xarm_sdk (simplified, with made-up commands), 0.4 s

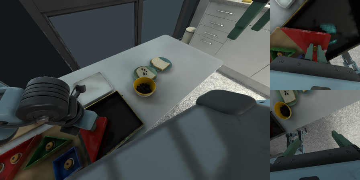R 323 -447 332, 0 0 -100, 0 -100 0, 110. L 371 81 71, 0 -1 -100, -64 -77 1, 15. Base. Camera 212 -33 439, 52 -26 -81, -45 -89 0
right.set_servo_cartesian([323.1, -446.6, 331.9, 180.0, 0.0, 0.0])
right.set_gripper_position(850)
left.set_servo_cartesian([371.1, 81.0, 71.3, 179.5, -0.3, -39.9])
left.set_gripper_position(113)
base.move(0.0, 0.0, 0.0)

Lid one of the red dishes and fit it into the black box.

left.set_servo_cartesian([370.8, 80.2, 62.0, 179.6, -0.3, -39.9])
left.set_gripper_position(3)
